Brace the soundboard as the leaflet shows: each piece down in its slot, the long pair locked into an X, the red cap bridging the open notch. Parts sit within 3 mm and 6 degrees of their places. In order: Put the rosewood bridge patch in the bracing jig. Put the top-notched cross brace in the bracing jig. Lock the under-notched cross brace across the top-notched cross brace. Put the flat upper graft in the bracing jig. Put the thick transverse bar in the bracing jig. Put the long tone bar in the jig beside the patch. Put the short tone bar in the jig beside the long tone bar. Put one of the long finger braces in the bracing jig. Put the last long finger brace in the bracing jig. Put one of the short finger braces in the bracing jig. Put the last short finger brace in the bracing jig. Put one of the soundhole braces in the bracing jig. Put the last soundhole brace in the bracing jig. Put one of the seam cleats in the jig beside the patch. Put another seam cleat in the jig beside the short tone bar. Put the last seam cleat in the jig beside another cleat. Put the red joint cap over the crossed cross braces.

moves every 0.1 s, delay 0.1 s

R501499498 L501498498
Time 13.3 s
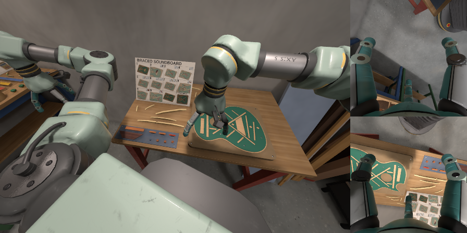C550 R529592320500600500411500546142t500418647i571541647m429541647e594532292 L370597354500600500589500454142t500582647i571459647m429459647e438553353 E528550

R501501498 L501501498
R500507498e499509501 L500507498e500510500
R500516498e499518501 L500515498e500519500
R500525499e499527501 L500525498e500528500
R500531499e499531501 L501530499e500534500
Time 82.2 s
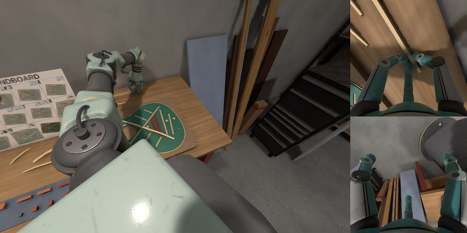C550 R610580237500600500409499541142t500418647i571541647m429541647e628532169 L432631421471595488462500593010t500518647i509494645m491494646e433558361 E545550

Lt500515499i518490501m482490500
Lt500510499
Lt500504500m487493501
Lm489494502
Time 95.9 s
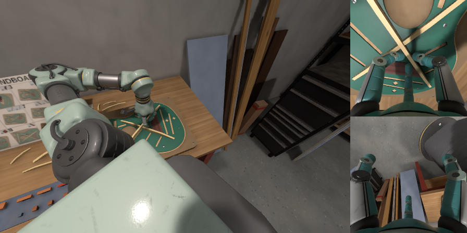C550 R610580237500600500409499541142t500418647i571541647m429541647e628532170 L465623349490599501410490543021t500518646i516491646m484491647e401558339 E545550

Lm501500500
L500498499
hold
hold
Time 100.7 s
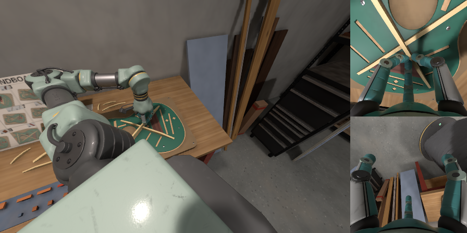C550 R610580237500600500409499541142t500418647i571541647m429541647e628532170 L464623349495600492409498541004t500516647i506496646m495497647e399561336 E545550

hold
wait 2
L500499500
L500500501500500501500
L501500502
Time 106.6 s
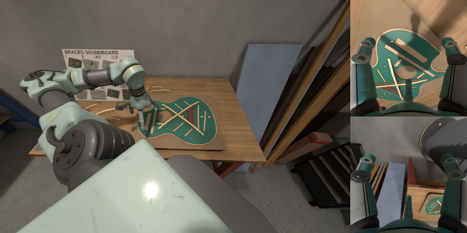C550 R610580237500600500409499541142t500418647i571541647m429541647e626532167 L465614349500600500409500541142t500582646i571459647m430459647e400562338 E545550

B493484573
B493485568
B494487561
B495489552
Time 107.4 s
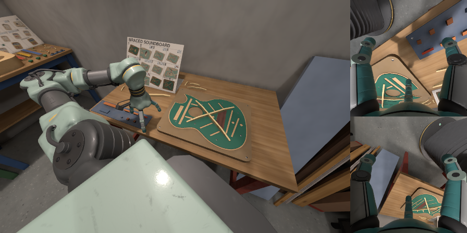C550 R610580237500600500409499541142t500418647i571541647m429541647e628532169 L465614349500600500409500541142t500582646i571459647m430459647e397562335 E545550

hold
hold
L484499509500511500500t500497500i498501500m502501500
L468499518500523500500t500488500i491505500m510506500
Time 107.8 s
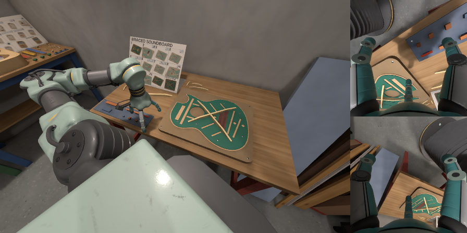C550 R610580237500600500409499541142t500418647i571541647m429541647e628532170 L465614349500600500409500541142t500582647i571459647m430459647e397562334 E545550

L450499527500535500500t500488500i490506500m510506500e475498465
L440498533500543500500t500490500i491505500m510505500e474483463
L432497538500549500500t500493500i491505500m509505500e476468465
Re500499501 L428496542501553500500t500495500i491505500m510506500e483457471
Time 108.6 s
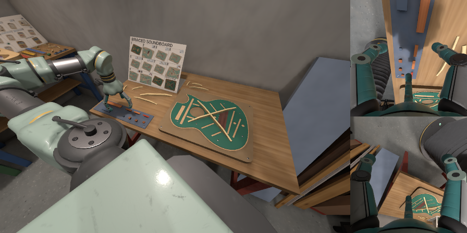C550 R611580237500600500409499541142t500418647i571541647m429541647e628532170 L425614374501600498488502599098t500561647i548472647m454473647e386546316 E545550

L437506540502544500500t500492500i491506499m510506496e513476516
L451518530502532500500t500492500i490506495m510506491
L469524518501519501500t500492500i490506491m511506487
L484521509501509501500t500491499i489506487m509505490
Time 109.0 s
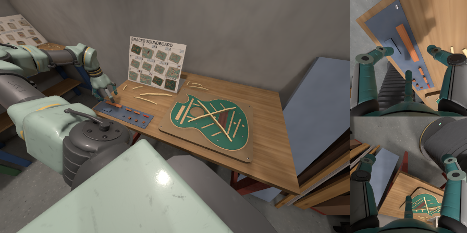C550 R610580237500600500409499541142t500418647i571541647m429541647e628532170 L405617386501600499534501594071t500551647i536479644m467481641e389537320 E545550

L494513503t500489493i491505490m503502494
L499507500t500488489i497502494m502501498
L500504498t500488487i498501498
Lt500491495m503502499
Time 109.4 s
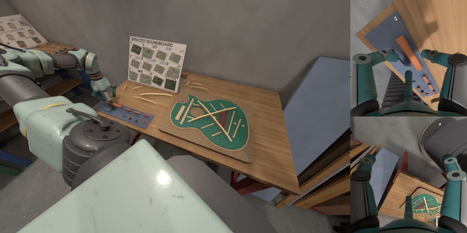C550 R611580237500600500409499541142t500418647i571541647m429541647e628532170 L403622388500600499539501592050t500536638i527485633m473485633e391539323 E545550

Lt500498503i495503498m506503498
Lt500502502i499501500m501500500
Lt500499497m499499501
Lt500498496i501499501m498499501
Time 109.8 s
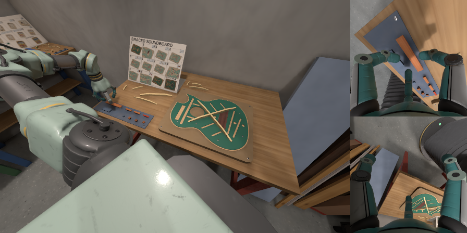C550 R610580237500600500409500541142t500418647i571541647m429541647e628532170 L403623388500600499539501592043t500532637i524486632m477486632e391539323 E545550

Li497501499m502502499
Lt500499499i501499500m499500500
L500498498t500499499
Li502499501
L500498498
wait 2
L504503495
L507509492
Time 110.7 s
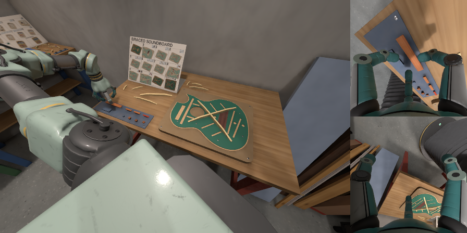C550 R610580237500600500409499541142t500418647i571541647m429541647e628532170 L403623388500600499539501592043t500530633i526485633m475486632e390539323 E545550

L507515492
L504518495
L502515497
L500510498
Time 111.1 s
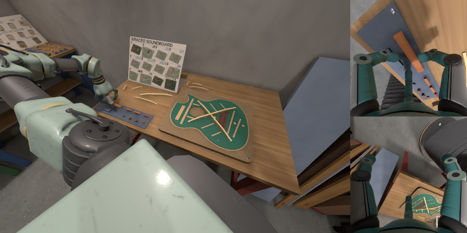C550 R610580237500600500409499541142t500418647i571541647m429541647e628532170 L405627386500600499539501592043t500530633i526485633m475486632e390540323 E545550

L500505498
L500503498
hold
hold
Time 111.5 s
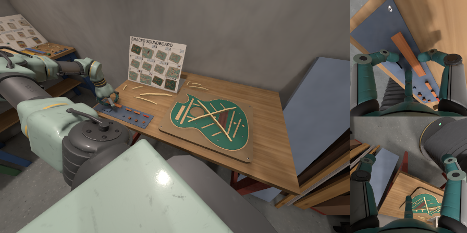C550 R610580237500600500409499541142t500418647i571541647m429541647e628532170 L405630386500600499539501592043t500530633i526485633m475486632e391541324 E545550

L500499499
L500499499
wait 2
Lt500494500i496503500m504502500
hold
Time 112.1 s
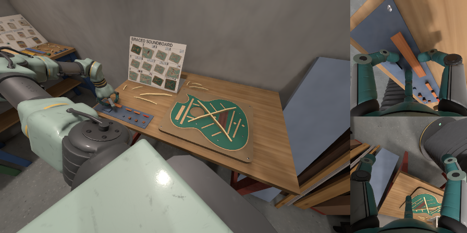C550 R610580237500600500409499541142t500418647i571541647m429541647e628532170 L405631386500600499539501592043t500529633i526485633m475486632e391541324 E545550

Lt500495500i496503500m504502500
Lt500497500i495502500m504502500
Lt500497500i495502500m504502500
Li495502500m504502500
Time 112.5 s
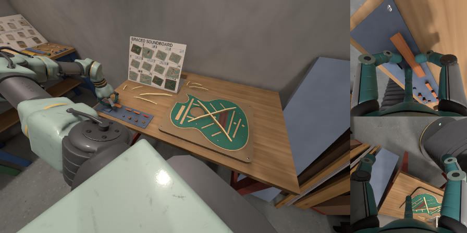C550 R610580237500600500409499541142t500418647i571541647m429541647e628532170 L405631386500600499539501592031t500523633i520488633m480488632e391541324 E545550

Lt500497500i496503500m504503500
Lt500497500i496503500m504503500
Lt500501500i500501500m504503500
Lm505503499
Li501500499m505504499
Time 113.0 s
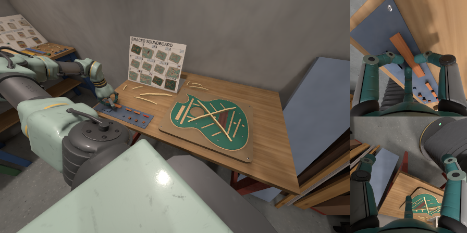C550 R610580237500600500409499541142t500418647i571541647m429541647e628532170 L405631386500600500539501592024t500521633i516490634m484490633e391541324 E545550

L500497499t500498499i498501499m501501499
L500494499t500496498i495503497m502502497
L500490498t500494497i493504496m504504496
L500486498i495504497
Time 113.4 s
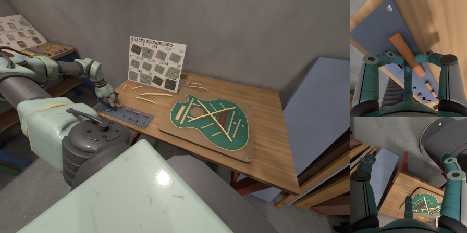C550 R610580237500600500409499541142t500418647i571541647m429541647e628532170 L405630386500600499539501592022t500522633i515491632m487491633e391541324 E545550

L500482499m504504497
L500482499
L500484499
L500488498
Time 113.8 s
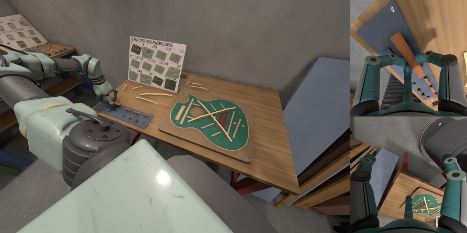C550 R610580237500600500409500541142t500418647i571541647m429541647e628532170 L405626386500600500539501592018t500522633i512491631m490491631e390539323 E545550

hold
hold
hold
hold
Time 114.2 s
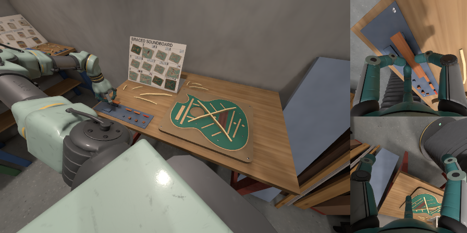C550 R610580237500600500409499541142t500418647i571541647m429541647e628532170 L405623386500600500539501592017t500522634i511491631m490491630e390538322 E545550

L506484499500502500500
L516472498500505500500e499494496
L537469494501515500500
L558477489501525500500
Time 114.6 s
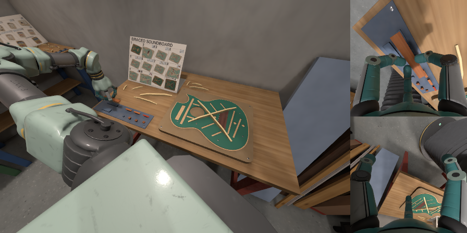C550 R611580237500600500409500541142t500418647i571541647m429541647e628532170 L408618385500600499542501591017t500522634i511491631m490492630e390537321 E545550

L574488485501533500500
L582496483501535500500
L584499484502536500500e515514527
L585499485502536500500e520521534
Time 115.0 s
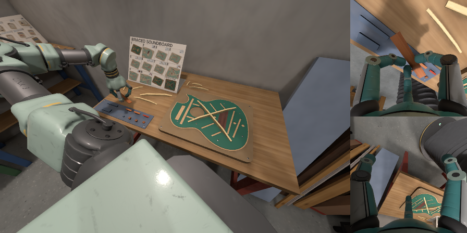C550 R611580237500600500409500541142t500418647i571541647m429541647e628532170 L432615381499600501572500570017t500522634i511491631m490492630e392536324 E545550

L585499486502536499500e525530539
L584499487502536499500
L582499488501536499500
L580499488501537499500
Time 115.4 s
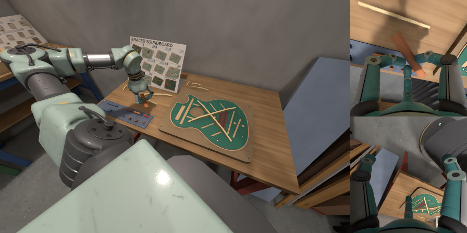C550 R610580237500600500409500541142t500418647i571541647m429541647e628532170 L460615377500600503594498534017t500522634i511491631m490492630e399544336 E545550

L581497487501537498500
L582496485501536498500
L582498484501536498500
L578503483501534498500
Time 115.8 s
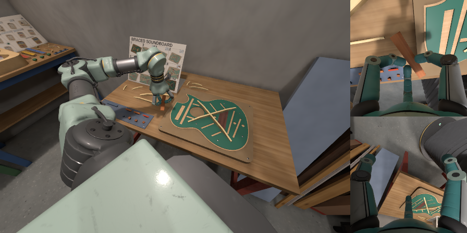C550 R610580237500600500409500541142t500418647i571541647m429541647e628532170 L488614373503600503600497492017t500522634i511491631m490492630e415560351 E545550

L561515486501527499500
L540526490501518499500
L519527495501510499500
L506521498
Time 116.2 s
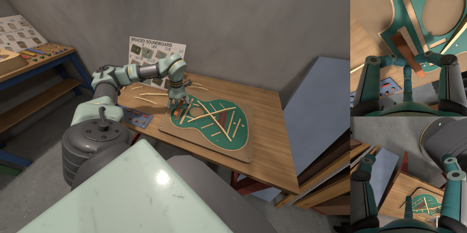C550 R610580237499600500409499541142t500418647i571541647m429541647e627532169 L507620369505600503593496463017t500522634i511492631m490492630e433570360 E545550

L500512500
L499507501
hold
L499501500
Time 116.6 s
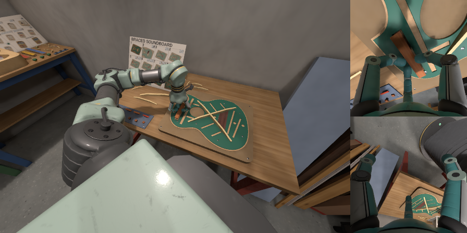C550 R610580237500600500409499541142t500418647i571541647m429541647e628532169 L508625369506600503592496461017t500522634i511491631m490492630e435573359 E545550

hold
hold
hold
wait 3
L499499500
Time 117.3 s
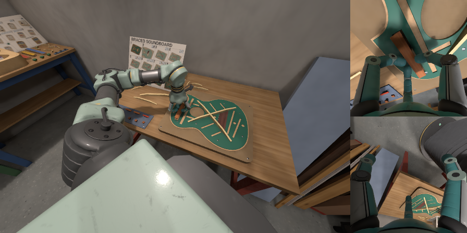C550 R610580237500600500409499541142t500418647i571541647m429541647e628532169 L508625369506600503592496461017t500522634i511492631m490492630e434574359 E545550

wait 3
L499502500501500500500
L499504500502500499500
L499506500
L499505500
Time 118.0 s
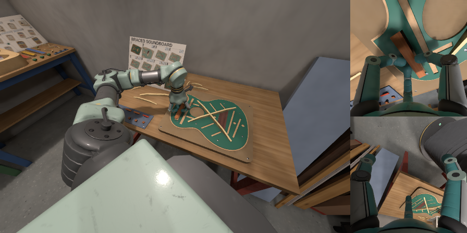C550 R610580237500600500409499541142t500418647i571541647m429541647e628532169 L507626370507600504592496461017t500522634i511492631m490492630e434574359 E545550

L500504499
L501502498
L501501496
L501500495499501500500
